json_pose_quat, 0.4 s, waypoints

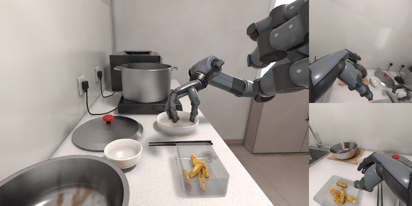R 563 -85 147, 4 63 -77, 100 1 5, 33, tips 17 22 124, 26 71 125, 6 72 125, -15 72 121. L 533 276 361, 21 -82 -53, -98 -13 -18, 96, tips 17 13 122, 29 -106 124, 6 -107 125, -18 -107 121. Camera 681 422 371, -5 -94 -33, -100 5 1
{"right": {"position": [0.563, -0.085, 0.147], "rotation": [0.221, -0.657, -0.675, -0.254], "gripper": 0.033, "thumb": [0.017, 0.022, 0.124], "index": [0.026, 0.071, 0.125], "middle": [0.006, 0.072, 0.125], "ring": [-0.015, 0.072, 0.121]}, "left": {"position": [0.533, 0.276, 0.361], "rotation": [0.255, 0.631, -0.606, 0.412], "gripper": 0.096, "thumb": [0.017, 0.013, 0.122], "index": [0.029, -0.106, 0.124], "middle": [0.006, -0.107, 0.125], "ring": [-0.018, -0.107, 0.121]}}

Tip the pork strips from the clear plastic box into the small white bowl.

{"right": {"position": [0.580, -0.057, 0.103], "rotation": [0.185, -0.645, -0.711, -0.210], "index": [0.025, 0.071, 0.125]}, "left": {"position": [0.532, 0.276, 0.361]}}
